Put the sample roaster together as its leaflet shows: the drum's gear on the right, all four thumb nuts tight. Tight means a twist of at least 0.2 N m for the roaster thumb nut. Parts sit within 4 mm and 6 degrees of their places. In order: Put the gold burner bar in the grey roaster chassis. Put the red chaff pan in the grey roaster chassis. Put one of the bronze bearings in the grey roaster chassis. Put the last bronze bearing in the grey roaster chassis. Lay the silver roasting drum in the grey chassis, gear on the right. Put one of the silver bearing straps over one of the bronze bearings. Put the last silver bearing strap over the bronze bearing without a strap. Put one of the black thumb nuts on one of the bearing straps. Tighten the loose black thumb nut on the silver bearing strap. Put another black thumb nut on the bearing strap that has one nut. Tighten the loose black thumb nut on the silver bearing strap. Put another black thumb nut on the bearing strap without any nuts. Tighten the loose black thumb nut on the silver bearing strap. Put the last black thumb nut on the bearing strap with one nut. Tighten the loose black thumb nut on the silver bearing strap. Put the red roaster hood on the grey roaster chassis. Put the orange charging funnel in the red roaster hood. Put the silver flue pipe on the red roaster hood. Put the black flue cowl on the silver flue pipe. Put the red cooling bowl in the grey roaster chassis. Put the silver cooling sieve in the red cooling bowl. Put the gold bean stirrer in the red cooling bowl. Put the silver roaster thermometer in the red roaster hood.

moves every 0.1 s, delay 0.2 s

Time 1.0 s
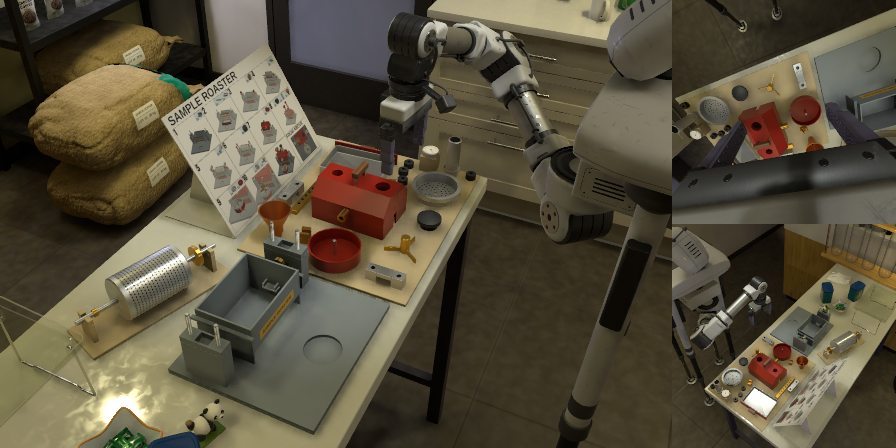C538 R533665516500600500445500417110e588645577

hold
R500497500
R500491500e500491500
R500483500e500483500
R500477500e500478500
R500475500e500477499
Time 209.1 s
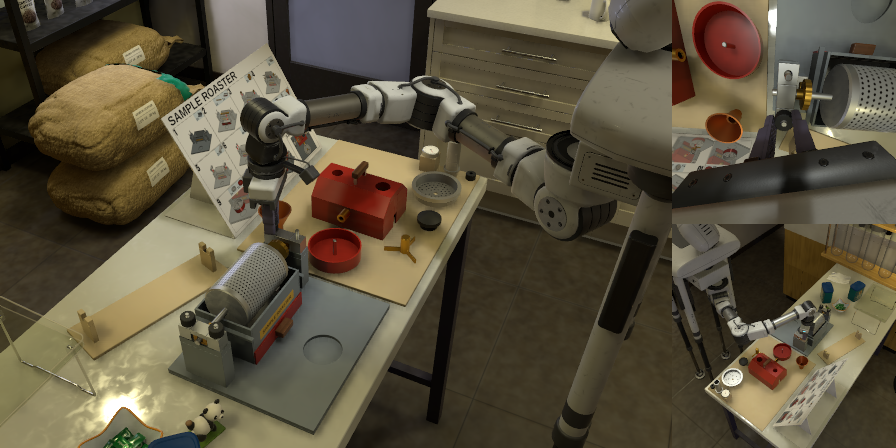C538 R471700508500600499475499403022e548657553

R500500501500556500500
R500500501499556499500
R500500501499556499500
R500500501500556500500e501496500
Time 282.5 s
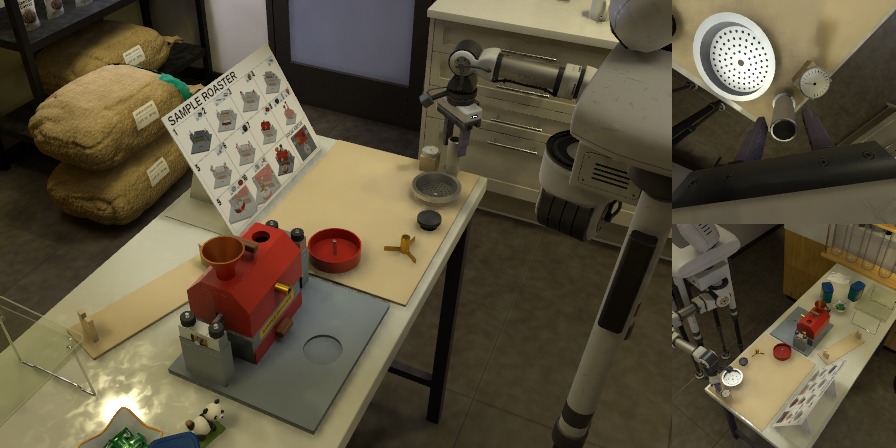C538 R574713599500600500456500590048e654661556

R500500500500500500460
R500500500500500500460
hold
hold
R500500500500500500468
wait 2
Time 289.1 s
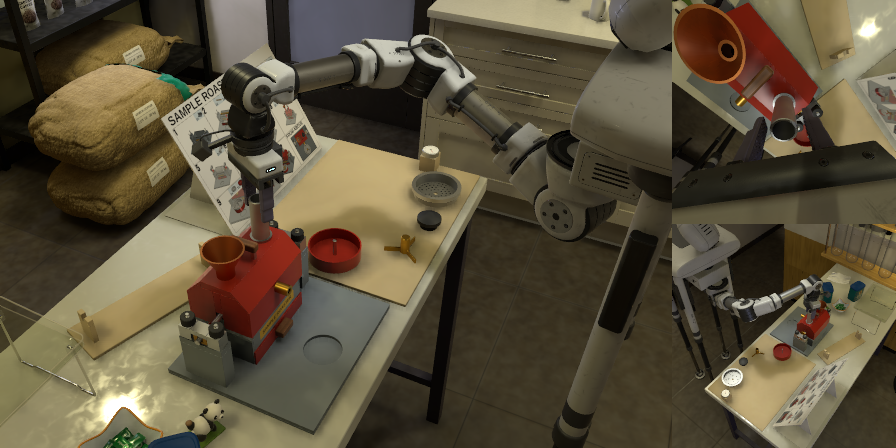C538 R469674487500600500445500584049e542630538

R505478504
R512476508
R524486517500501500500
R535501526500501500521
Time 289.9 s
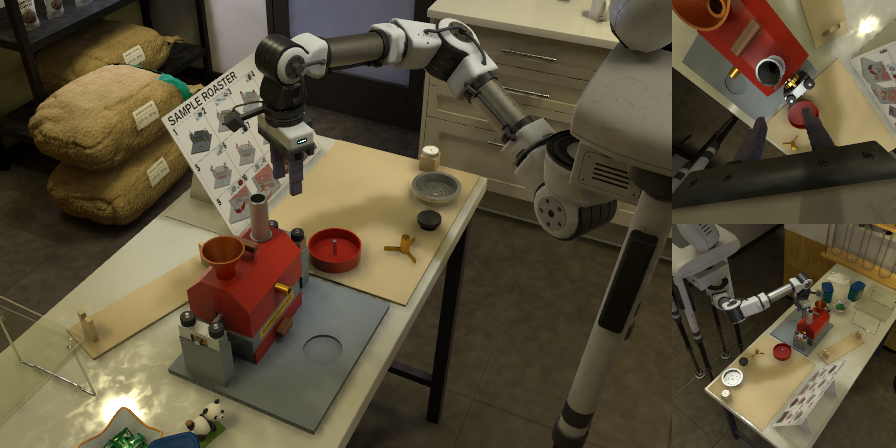C538 R483667498499600500447500585049e557626548

R545528532500502499500
R545527533
R544527533500502500500
R543528532
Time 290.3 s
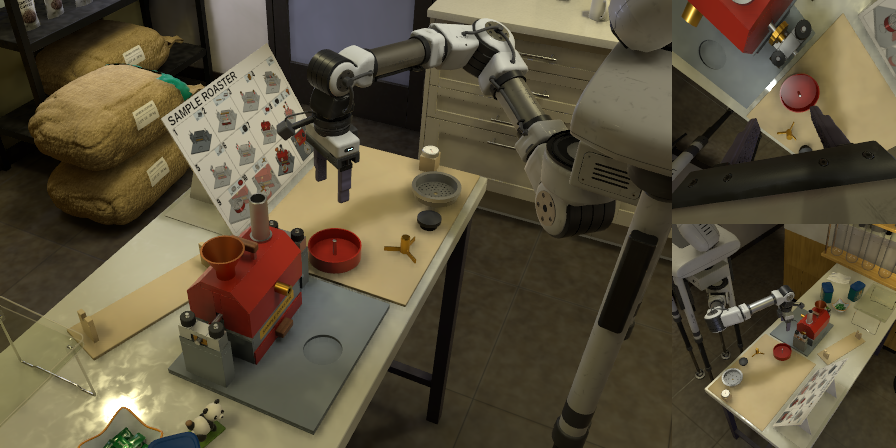C538 R503680511500600500449500586070e578632561

R544527531500501499500
R544527530500502499500
R544527531500502499500
R544528532500502499500
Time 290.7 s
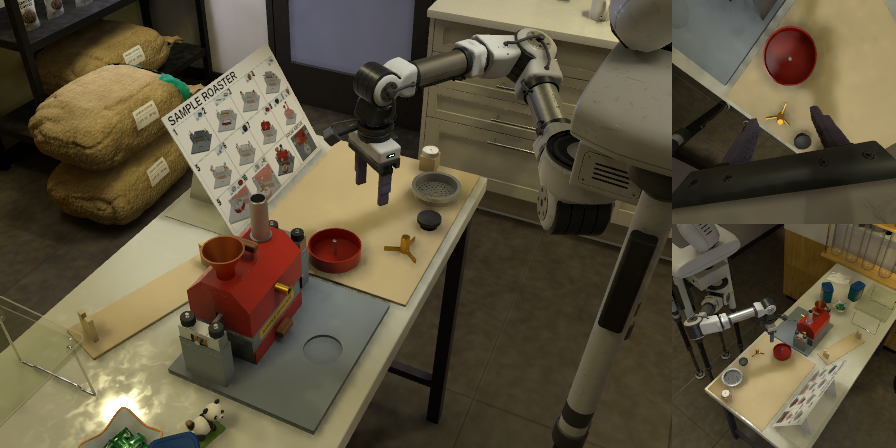C538 R522692525499600500451500587070e602641568

R543528532
R541528530500502500500
R535530527
R527531522501501499500e534523490
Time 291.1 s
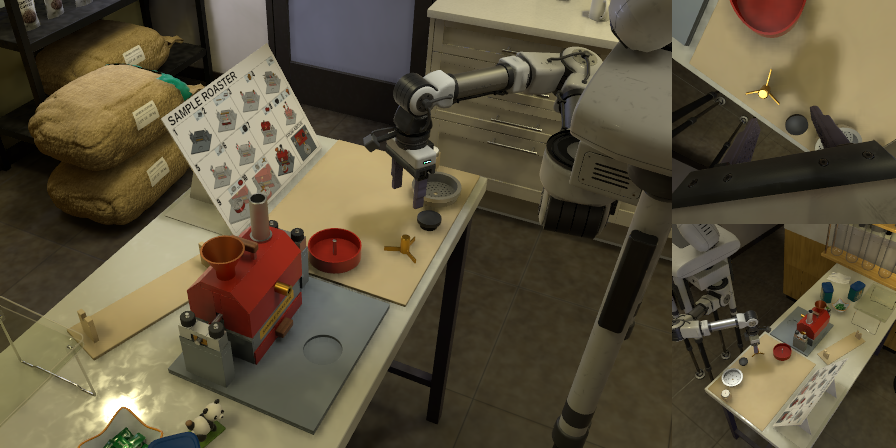C538 R542704539500600500454500589070e628650567

R516526514e518518494
R506518506e508510498
R502509501e502502499
R500503500
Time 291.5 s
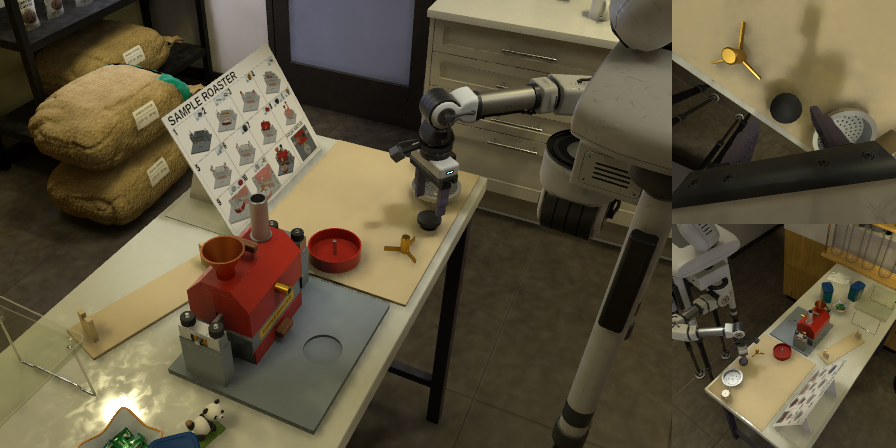C538 R554717548500600500455500589070e643660563

R500500500
hold
R500501500
R500504501
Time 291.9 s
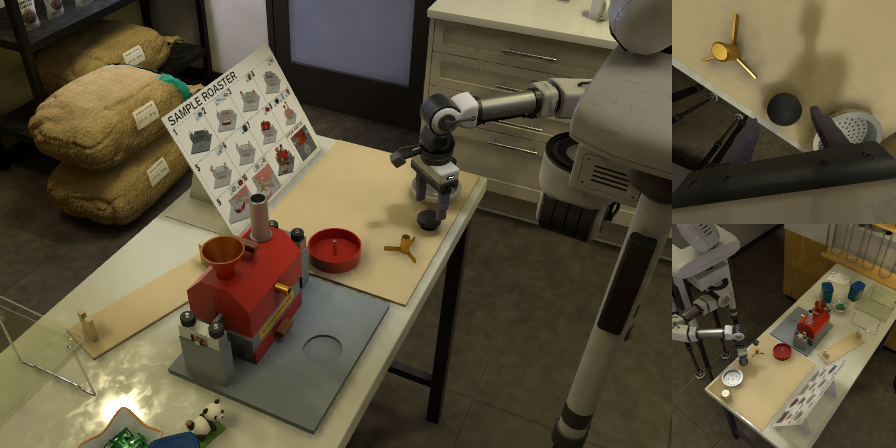C538 R554719548500600500455500589070e643661563

R500509501
R500515501
R500518501
R500516501
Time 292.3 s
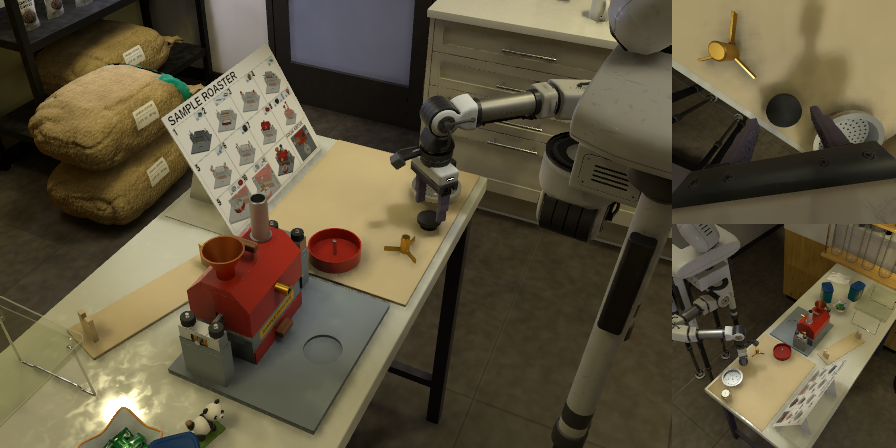C538 R554721548500600500455500589070e643661563

R500511500
R500505500500500501500
hold
hold
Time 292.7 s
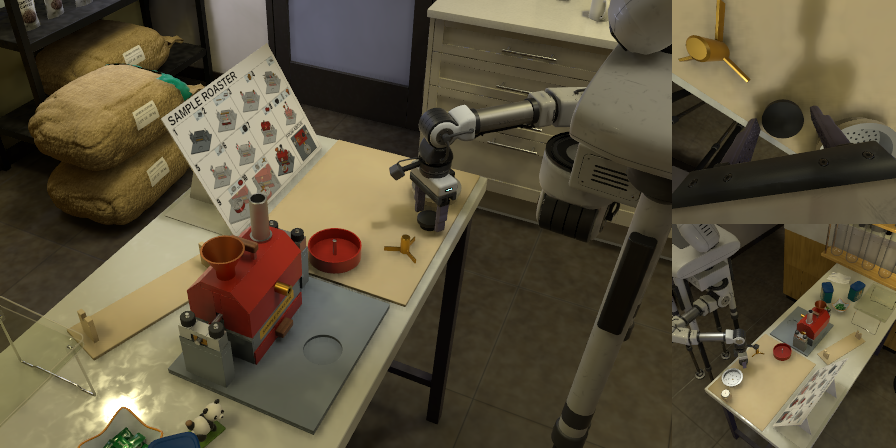C538 R554728549500600500455500589070e643665563

R500500500500500500460
R500500500500500500460
R500500500500500500460
hold
R500500500500500500460
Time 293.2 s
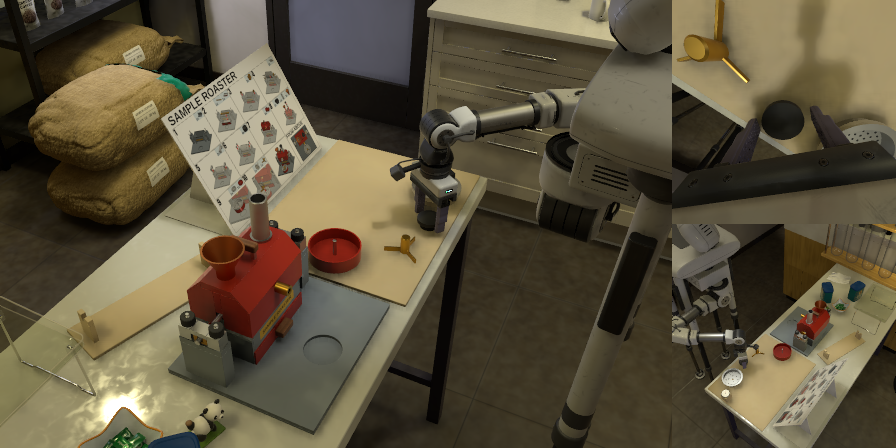C538 R554728549500600500455500589070e644665563

R500500500500500500490
R500500500500500500490
R500500500500500500490
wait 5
R500494500
R499485499
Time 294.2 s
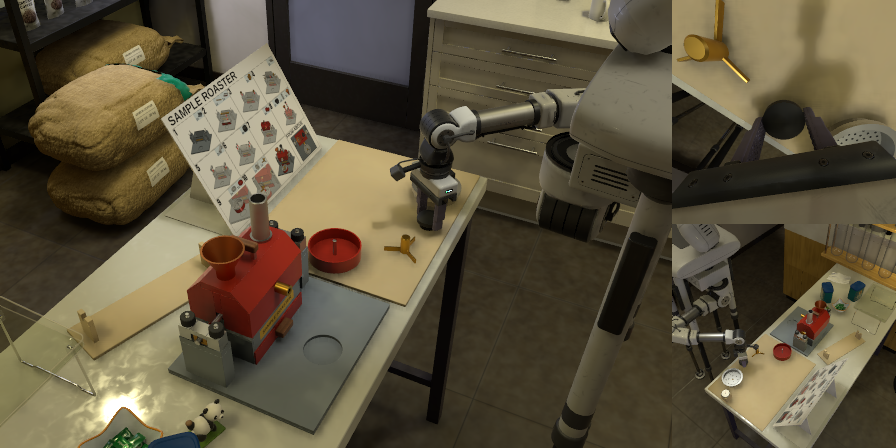C538 R554728549500600500455500589053e644665563

R493475494
R484467487
R472463479500499499500
R464461474
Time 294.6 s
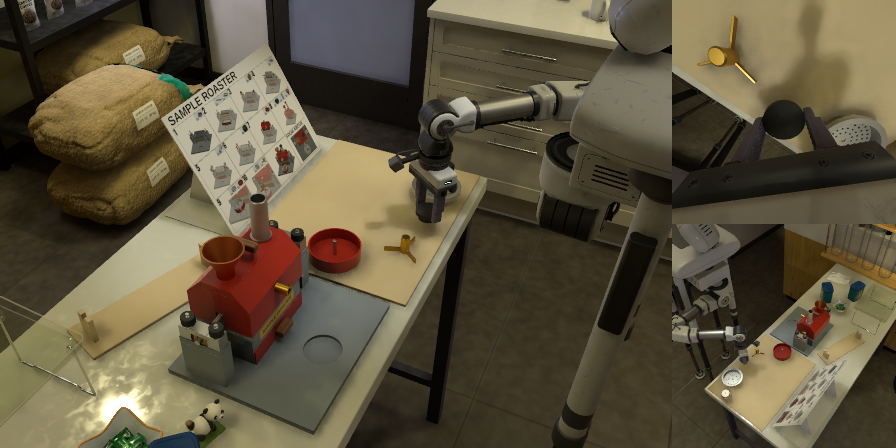C538 R552720547499600500455500589053e643662563

R460461472500498500500
R460462471
R460463470499498500500
R459465469
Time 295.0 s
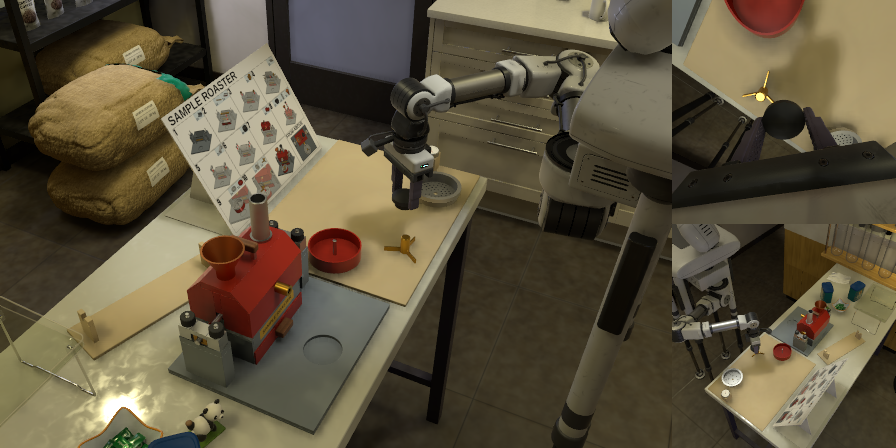C538 R536703536500600500453500588053e623651568

R458466468500498501500e444479495
R457466467500498501500
R458466468500498500500
R459465469
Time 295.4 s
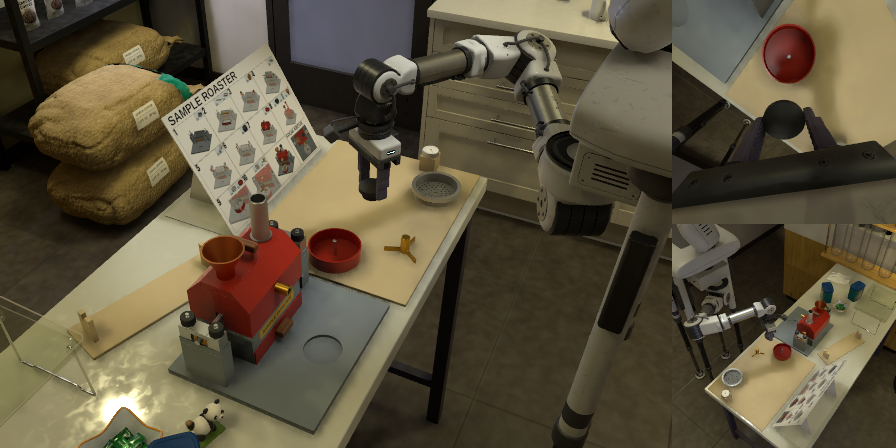C538 R518687522500600500451500587053e599641568

R459464469500498501500
R458465468
R457467468500498500500
R456468468
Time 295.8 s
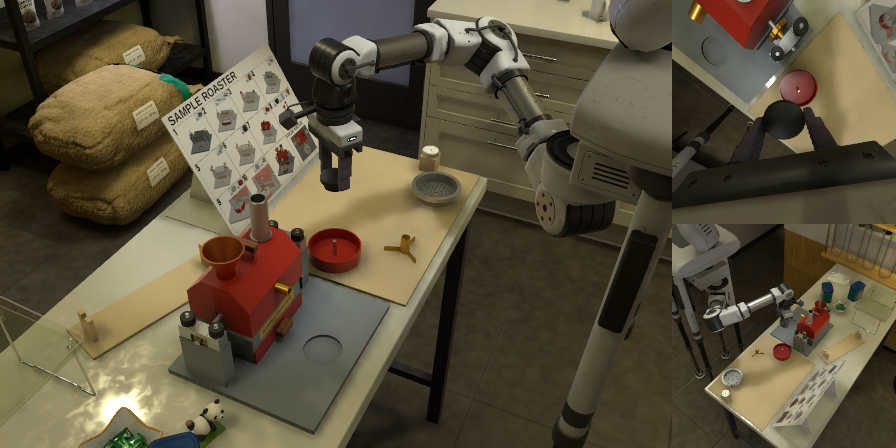C538 R500672509500600500448500586053e576630560

R455471467500498501500
R456476467
R462488472500499501500
R470499479501499501500
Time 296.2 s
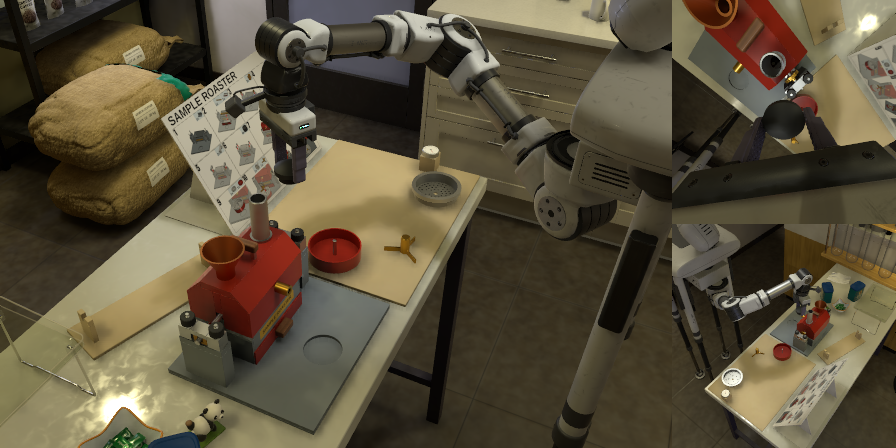C538 R480658494501600500446501584053e555623545

R482509489
R493515496500499501500
R499515500
R500511501
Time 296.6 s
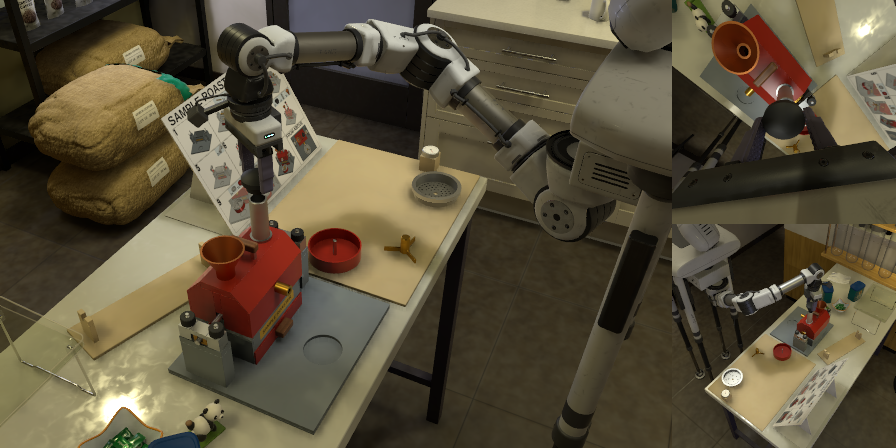C538 R469659486500600500445500584053e543623533

R500506501
hold
hold
hold
